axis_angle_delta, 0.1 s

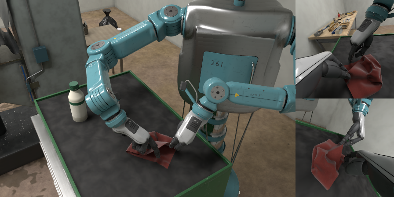R 508 -259 32, 0 0 -100, 17 98 0, 0, tips 33 78 94, 29 110 122, 5 41 64. L 461 -154 53, -22 -39 -90, -97 14 17, 0, tips 15 -42 126, 16 -55 126, 6 -45 64. Camera 1059 -100 687, -78 -18 -61, -23 97 0

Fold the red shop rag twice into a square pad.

right position: 0.2 1.0 -1.5; thumb: 0.0 0.0 0.0; index: 0.0 0.0 0.0; middle: 0.0 0.0 0.0
left position: -0.7 0.0 0.8; rotation: -0.09 0.66 -0.75 0.1; thumb: 0.1 -1.6 -0.5; index: 0.2 1.4 -0.5; middle: 0.0 0.0 0.0
